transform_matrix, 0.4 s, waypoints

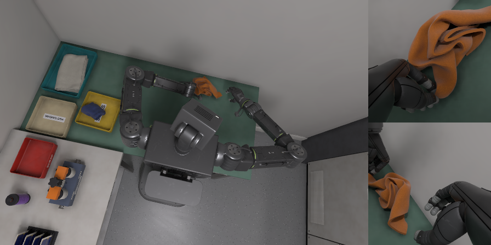R 489 -227 96, 30 31 -90, 73 53 42, 35, tips 13 15 104, 18 63 105, 3 63 105, -11 64 103, -23 65 92. L 491 -3 17, -6 1 -100, -99 13 6, 0, tips 13 -37 105, 20 -46 106, 3 -35 103, -11 -38 102, -23 -40 91. Base. Camera -116 45 1213, 32 -4 -95, 21 -97 11
right matrix: -0.614 0.732 0.295 0.489 0.786 0.533 0.314 -0.227 0.072 0.425 -0.902 0.096; gripper: 0.035; thumb: 0.013 0.015 0.104; index: 0.018 0.063 0.105; middle: 0.003 0.063 0.105; ring: -0.011 0.064 0.103; little: -0.023 0.065 0.092
left matrix: -0.128 -0.990 -0.057 0.491 -0.992 0.128 0.009 -0.003 -0.002 0.057 -0.998 0.017; gripper: 0.000; thumb: 0.013 -0.037 0.105; index: 0.020 -0.046 0.106; middle: 0.003 -0.035 0.103; ring: -0.011 -0.038 0.102; little: -0.023 -0.040 0.091
base: 0.000 0.000 0.000

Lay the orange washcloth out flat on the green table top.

right matrix: -0.615 0.731 0.296 0.490 0.785 0.534 0.313 -0.227 0.071 0.426 -0.902 0.097; gripper: 0.036; index: 0.018 0.062 0.105; middle: 0.004 0.063 0.105; ring: -0.011 0.065 0.103
left matrix: -0.279 -0.951 0.133 0.498 -0.960 0.277 -0.034 0.010 -0.005 -0.137 -0.991 0.130; thumb: 0.016 -0.059 0.095; index: 0.016 -0.031 0.101; middle: 0.004 -0.032 0.102
